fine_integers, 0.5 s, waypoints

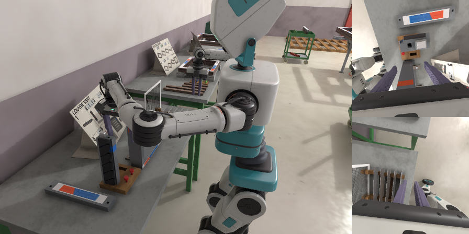R 340 -433 185, 0 0 -100, -100 -1 0, 26. L 513 217 215, 0 -12 -99, 100 0 0, 95. Base. Camera 47 966 772, 26 -84 -47, -95 -30 2
34039,-43321,18482,-22355,22072,-15,2577,51348,21675,21513,21658,21560,-1254,9473,0,0,0

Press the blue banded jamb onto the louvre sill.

34036,-43332,18507,-22359,22075,-16,2577,53514,26510,21525,21222,21093,-2182,9473,5,4,-2
